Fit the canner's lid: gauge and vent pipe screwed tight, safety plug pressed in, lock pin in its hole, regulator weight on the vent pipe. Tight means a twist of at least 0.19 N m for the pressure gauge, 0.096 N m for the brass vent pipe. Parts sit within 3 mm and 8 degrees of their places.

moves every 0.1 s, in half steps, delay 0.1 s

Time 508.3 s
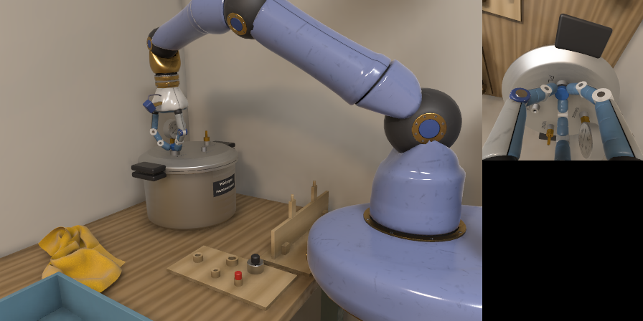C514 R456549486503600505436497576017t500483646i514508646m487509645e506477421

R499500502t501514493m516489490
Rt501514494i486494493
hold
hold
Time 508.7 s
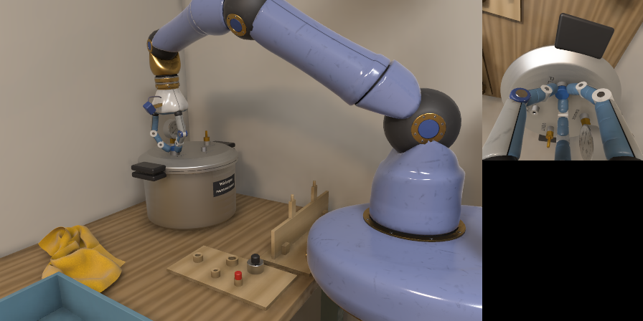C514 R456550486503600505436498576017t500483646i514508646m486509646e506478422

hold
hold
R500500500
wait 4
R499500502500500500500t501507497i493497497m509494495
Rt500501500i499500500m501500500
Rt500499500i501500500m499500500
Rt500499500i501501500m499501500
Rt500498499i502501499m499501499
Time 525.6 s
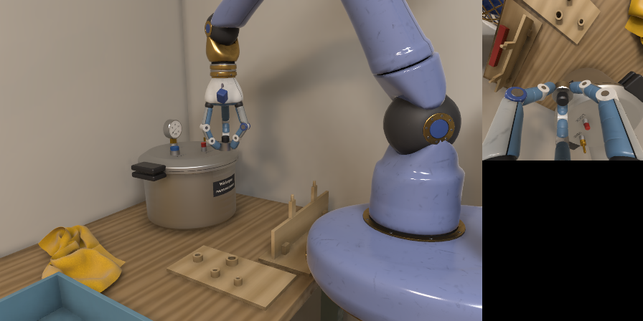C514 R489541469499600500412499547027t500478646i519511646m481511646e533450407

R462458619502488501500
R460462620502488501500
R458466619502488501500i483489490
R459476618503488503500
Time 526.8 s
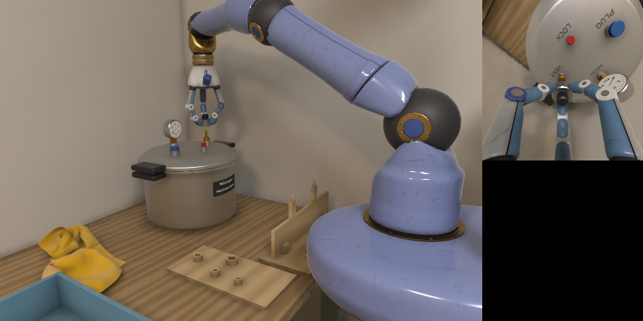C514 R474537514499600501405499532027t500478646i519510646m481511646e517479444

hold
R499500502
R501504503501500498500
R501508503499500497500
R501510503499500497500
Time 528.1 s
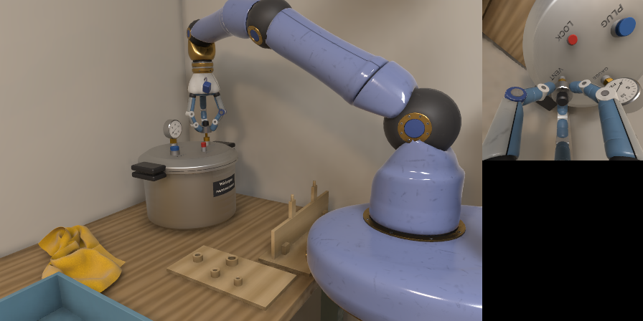C514 R474542514500600501405500532027t500478646i519510646m481510646e516481444

R500510500t501514494m517492492
R500510500
R499508502
hold
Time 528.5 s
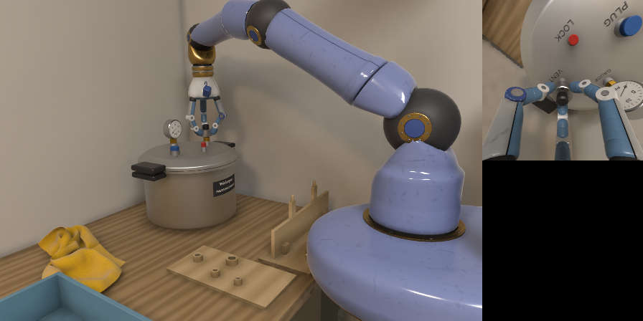C514 R474545514500600501405500532027t500478646i519510646m481511646e516481444

hold
R500500500
hold
hold
hold
R500498500
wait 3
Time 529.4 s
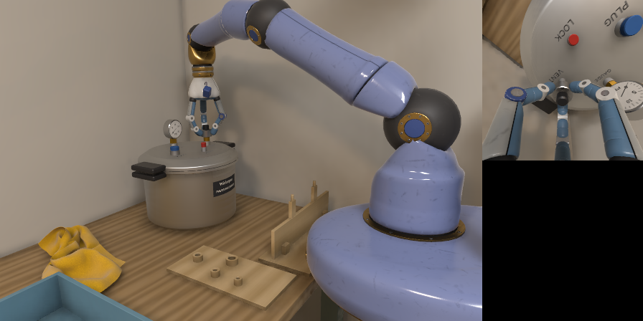C514 R474545514500600501405500532027t500478646i519510646m481511646e516481444

R500500500t501510496i487493494m511494495
Rt500503499i496498499m503498499
R500502500t500499500i501500500m499500500
Rt500499500i501500500m499501500
Rt500498500i501501500m499501500
Rt500498500i502501500m498501500
Rt500497500i503502500m497502500
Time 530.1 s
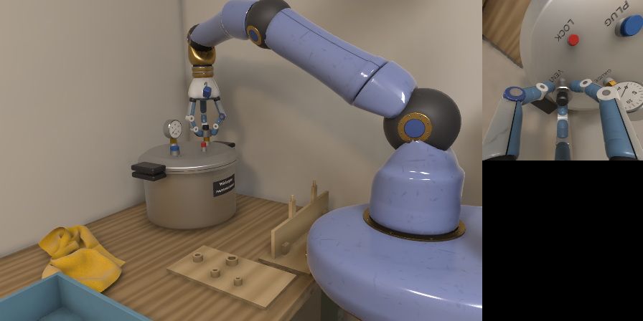C514 R474545514500600501405500532032t500475646i521511646m479512646e516481444

hold
Rt500498500i502502500m497502500
Rt500498500i502502500
R500494500
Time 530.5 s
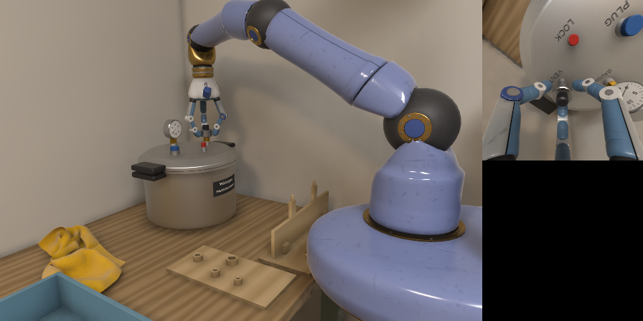C514 R474545514500600501405500532039t500472646i524513646m476514646e516481444

R500478500
R500458500
R500434496i500501500
R502418486t500496500i503503500m496502500
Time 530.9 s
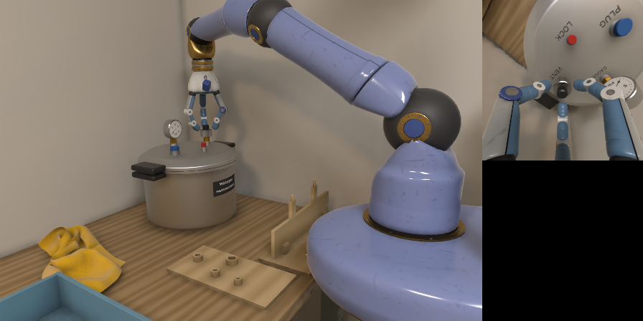C514 R474537514500600501405500532041t500471646i525514646m475514646e517480445

R507420461t500495500i504503500m495503500
R511432434i503502500m497502500
R515448416t500493500i506503500m494504500
R516462417t500496500i504502500m497502500
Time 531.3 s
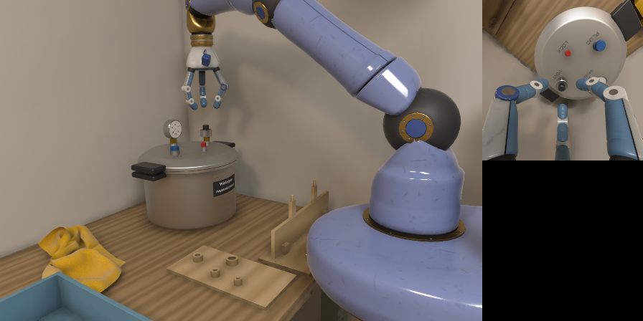C514 R476522502500600501405499532052t500466646i529517646m471517646e520468434

R515476434t500492500i507504500m493504500
R509484456t500494500i506504500m494503500
R504492478i505503500
hold
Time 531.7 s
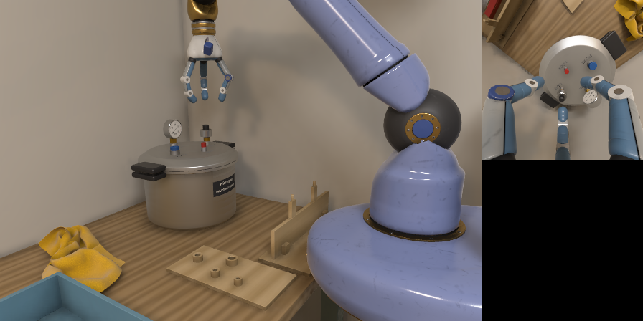C514 R478518492500600501405499532068t500458646i536521646m464521646e524460425

hold
hold
hold
hold
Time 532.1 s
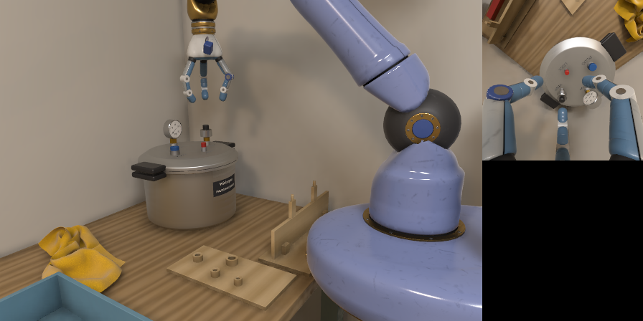C514 R478518492500600501405500532069t500457646i537522646m463521646e524460425

hold
hold
hold
hold
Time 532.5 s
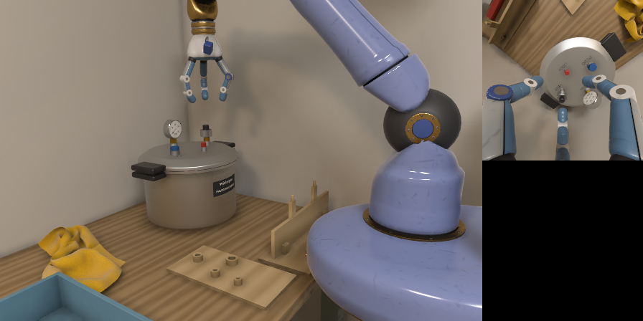C514 R478519492500600501405500532069t500457646i537522646m463521646e524460425

hold
hold
hold
hold
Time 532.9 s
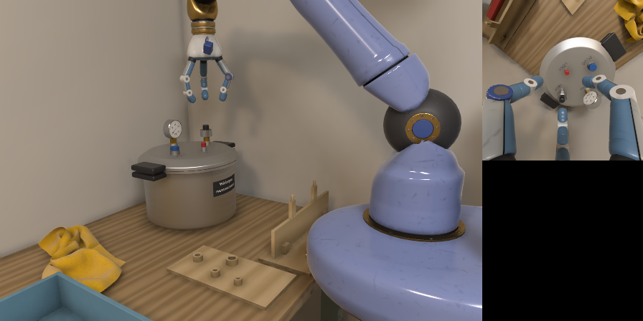C514 R478519492500600501405500532069t500457646i537522646m463521646e524460425

done
